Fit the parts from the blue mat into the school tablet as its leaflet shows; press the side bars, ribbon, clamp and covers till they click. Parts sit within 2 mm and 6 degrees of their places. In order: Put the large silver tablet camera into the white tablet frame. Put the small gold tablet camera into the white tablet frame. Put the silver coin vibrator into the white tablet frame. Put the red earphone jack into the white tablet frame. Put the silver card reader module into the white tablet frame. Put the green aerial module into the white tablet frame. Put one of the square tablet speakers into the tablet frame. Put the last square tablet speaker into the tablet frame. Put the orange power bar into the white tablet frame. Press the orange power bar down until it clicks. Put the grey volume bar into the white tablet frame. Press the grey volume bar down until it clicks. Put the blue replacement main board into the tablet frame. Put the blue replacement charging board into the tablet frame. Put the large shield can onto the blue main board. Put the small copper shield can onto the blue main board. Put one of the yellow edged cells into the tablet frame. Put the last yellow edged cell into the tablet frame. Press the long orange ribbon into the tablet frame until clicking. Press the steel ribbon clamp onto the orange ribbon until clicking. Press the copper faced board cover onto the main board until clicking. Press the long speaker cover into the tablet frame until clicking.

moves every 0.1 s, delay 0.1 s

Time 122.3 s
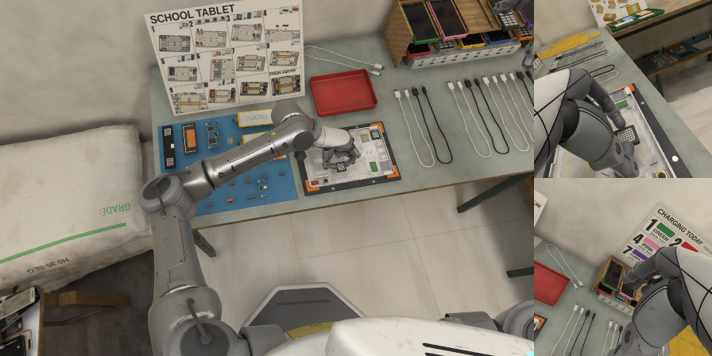C569 R609619366500600500494500600104t509490633i525612635m507613635r489613631e671607292 L553723348522593472403518482009t517468622i518432624m507452570r489454562e444682308

L550502506501499497500
L547503506501499497500
L540504505
L533505504500499498500
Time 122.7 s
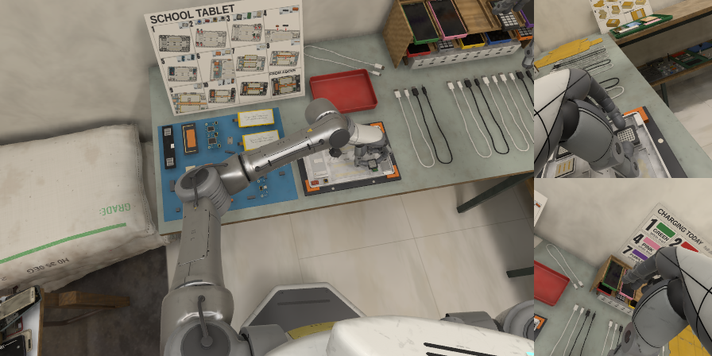C569 R609619366500600500494500600104t509490633i525612635m507613635r489613631e671607292 L576725350526592471404521481009t517468622i518432624m507452570r489454562e463683313

L522507502
L513507501
L505505501501499499500t500495499i501505498
L501502500t500496499i501504498m500500501r500501501
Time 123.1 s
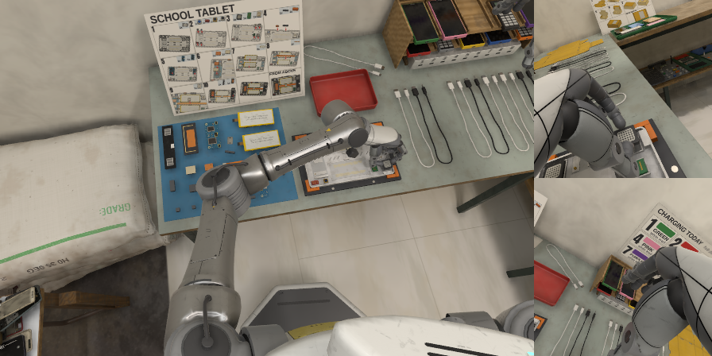C569 R609619366500600500494500600104t509490633i525612635m507613635r489613631e671607292 L585728351527592470404522481009t517468622i518432624m507452570r489454562e474684314

Lt500496499m500500502r500501502
L498500499t500496499
Lt500496499m500500502r500500502
hold
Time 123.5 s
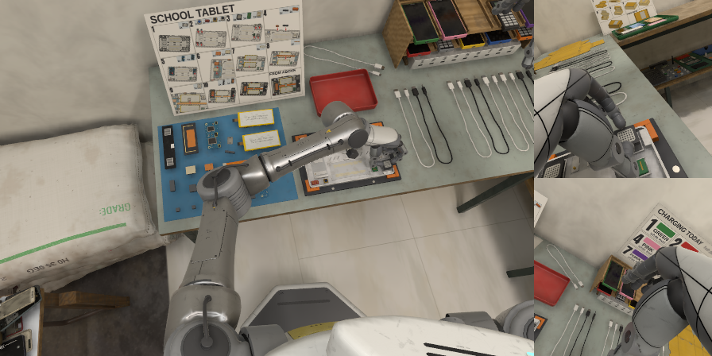C569 R609619366500600500494500600104t509490633i525612635m507613635r489613631e671607292 L585728352528592471405523480009t517468623i519432624m507452572r489455564e475685314

hold
hold
hold
L498499498
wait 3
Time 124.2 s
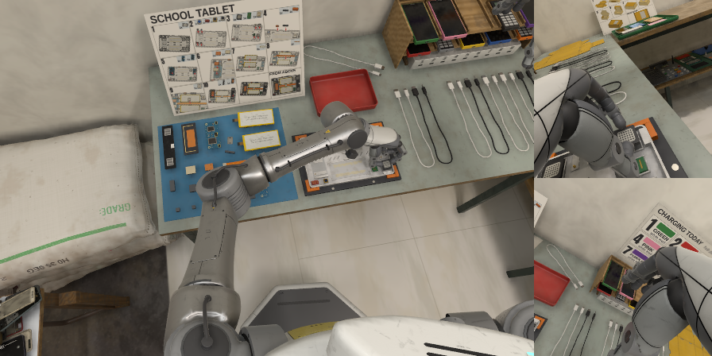C569 R609619366500600500494500600104t509490633i525612635m507613635r489613631e671607292 L585728351528592471405523480009t517468623i519432624m507452573r489455565e474685313

L499500500494501501500
L499501501488501501500
L500500500491501501500
L500500499
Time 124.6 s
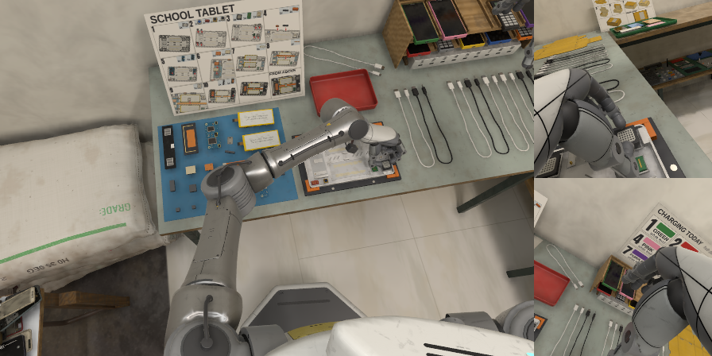C569 R609619366500600500494500600104t509490633i525612635m507613635r489613631e671607292 L585729352526588461404519479009t517468623i519432624m507452573r489455565e477684314

L499501499
L498502498
L498502498
L499501499
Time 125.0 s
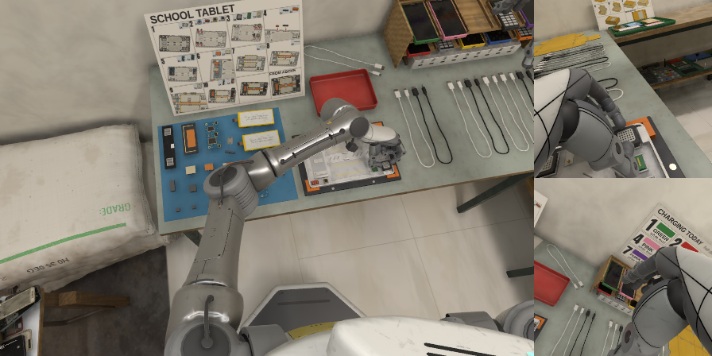C569 R609619366500600500494500600104t509490633i525612635m507613635r489613631e671607292 L585730351526588460404519479009t517468623i519432624m507452573r489455565e479684314

L498500500
L497500501
L497500500502500500500
L498500499503500501500
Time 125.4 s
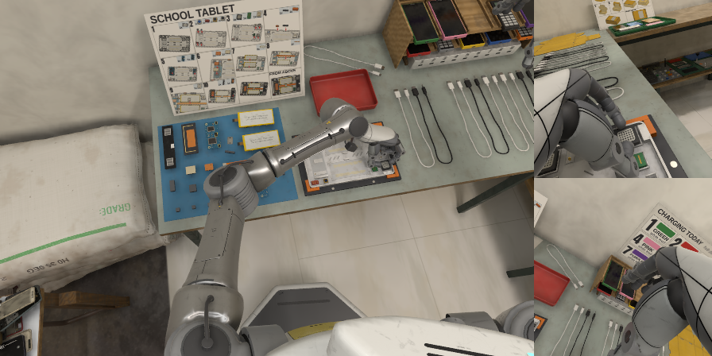C569 R609619366500600500494500600104t509490633i525612635m507613635r489613631e671607292 L584730352526588460404519479009t517467622i519432624m507452573r489455565e479684314

L499500498504499502500
L500500498504499502500t500496499
Li500506498m500500499r500500499
Lt500495499
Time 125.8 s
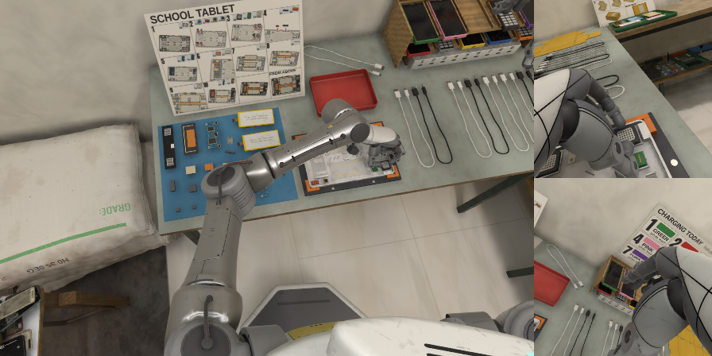C569 R609619366500600500494500600104t509490633i525612635m507613635r489613631e671607292 L584730352523591465404517480009t517467622i518431624m507452573r489455565e477683314

Li501507498m500500498r500500498
Lm500500498
hold
Lt500495498r500499499
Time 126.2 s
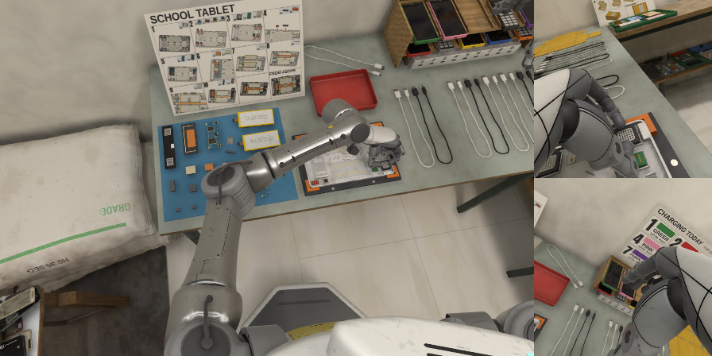C569 R609619366500600500494500600104t509490633i525612635m507613635r489613631e671607292 L584730352523591465404517480009t517467622i518432624m507452571r489455563e477683314

Lt500496499i500505498
Lt500499500i500502500r500501500
Lt500501500i500499500r500501501
hold
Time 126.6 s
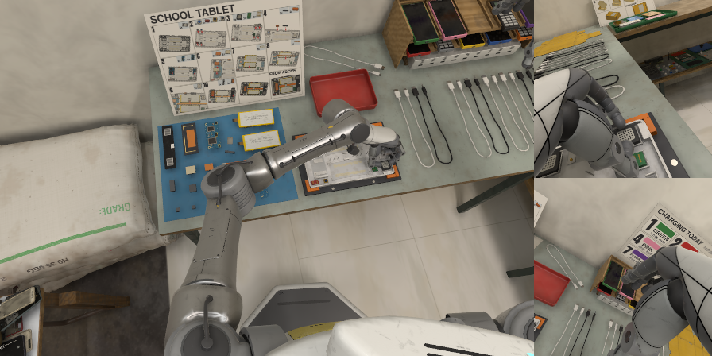C569 R609619366500600500494500600104t509490633i525612635m507613635r489613631e671607292 L584730352523591465404517480009t517467622i518431625m507452570r489455563e477683314

Lt500502500
Li500498500
Lt499505501i500497500
hold
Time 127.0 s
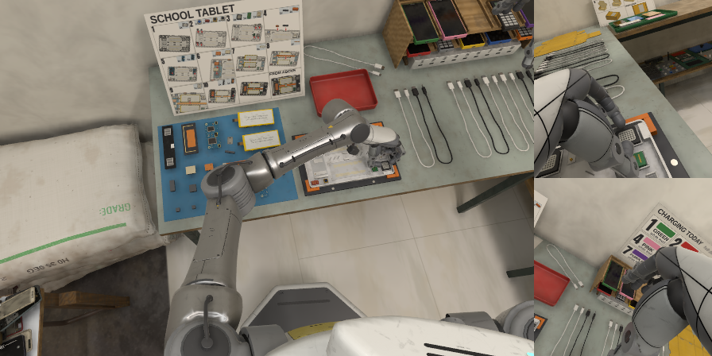C569 R609619366500600500494500600104t509490633i525612635m507613635r489613631e671607292 L584730352524591465404517480010t517467622i518430625m507452570r489455563e477683314

Lt499505501
Lt499505501
Lt499506501
L499498498
L499496499t499506501
L498492500
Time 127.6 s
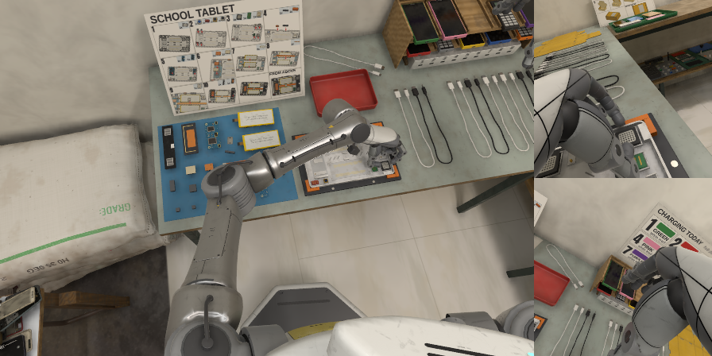C569 R609619366500600500494500600104t509490633i525612635m507613635r489613631e671607292 L584730352523591465404517480014t516471622i518428625m507452570r489455563e477683314

L498489500
L497488502t501498500m500501504r500501503
L496489504t501496499i500500499m500500506r500501505e500491506
L497492503m500500507r500501506
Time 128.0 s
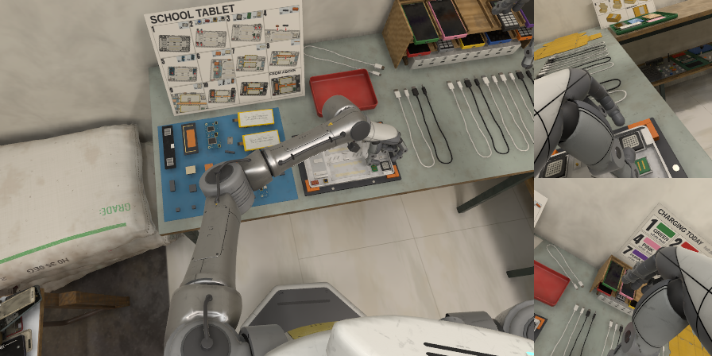C569 R609619366500600500494500600104t509490633i525612635m507613635r489613631e671607292 L584727353524591465404517480018t516474623i518428625m507453571r489455564e476682315

L498495501m500500506r500501505
Lt500499500
L499498498
Li500501500
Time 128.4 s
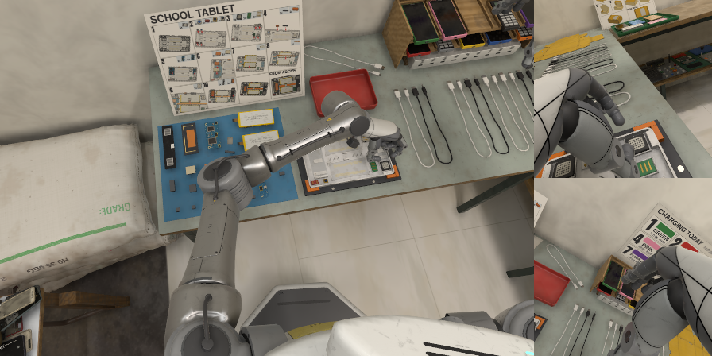C569 R609619366500600500494500600104t509490633i525612635m507613635r489613631e671607292 L583725354524591465404517480014t516471622i518428624m507453579r489457571e476680317

hold
hold
L491497497t500497500i500503500
L482495494501500501500t500499500i500502500
